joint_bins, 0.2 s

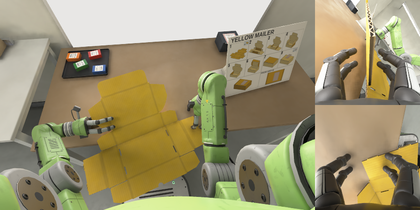R joints 8 -32 63 82 118 153 -68, 388 -229 756, -3 5 -100, -100 6 4, 80, tips 18 -47 146, 18 49 146, -18 48 146, -18 -48 146. L joints 36 -31 92 7 133 -149 82, 392 158 819, 14 -98 -12, -64 -18 75, 50, tips 19 33 147, 18 -33 147, -18 -33 147, -18 33 147. Torso joints 605. Base. Camera 93 -6 1435, 50 -7 -87, -13 -99 0

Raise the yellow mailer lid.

128 128 128 128 128 128 128 132 128 128 129 128 128 128 128 128 128 128 128 128 128 128 128 128 128 128 128 79 128 124 128 128 131 128 128 132 128 128 125 128 128 128 128 128
